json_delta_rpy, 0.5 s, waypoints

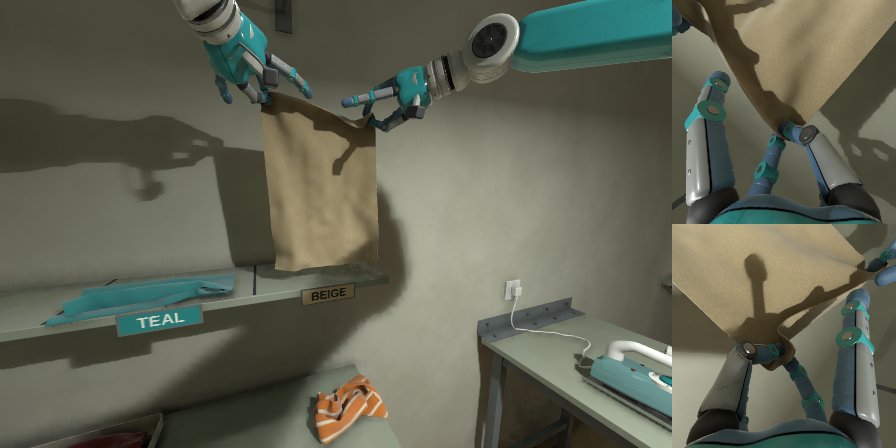R 626 -214 1490, 75 62 -25, 20 16 97, 0, tips 0 -8 120, 83 0 119, 0 5 118, -76 0 122. L 609 -15 1503, 88 -39 -26, -24 11 -96, 0, tips 0 3 124, 75 0 122, 0 -4 127, -75 0 122. Base. Head -15 8. Camera 166 -24 1333, 96 -26 -14, -26 -97 0

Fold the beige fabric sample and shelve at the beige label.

{"right": {"position": {"x": 48.1, "y": 3.7, "z": -9.7}, "rotation": {"roll": -0.1, "pitch": 0.2, "yaw": -5.0}, "thumb": {"thumb_x": 0.0, "thumb_y": 21.2, "thumb_z": -16.4}, "index": {"index_x": 0.8, "index_y": 0.0, "index_z": -1.3}, "middle": {"middle_x": 0.0, "middle_y": -27.0, "middle_z": -24.4}, "ring": {"ring_x": -0.2, "ring_y": 0.0, "ring_z": -0.3}}, "left": {"position": {"x": 49.4, "y": 5.6, "z": -5.7}, "rotation": {"roll": 0.0, "pitch": -0.1, "yaw": 3.1}, "thumb": {"thumb_x": 0.0, "thumb_y": -30.8, "thumb_z": -27.0}, "index": {"index_x": 0.8, "index_y": 0.0, "index_z": -0.5}, "middle": {"middle_x": 0.0, "middle_y": 47.8, "middle_z": -45.0}, "ring": {"ring_x": -0.1, "ring_y": 0.0, "ring_z": -0.1}}, "base": {"forward": -0.1, "left": 0.0, "turn_left": 0.0}}
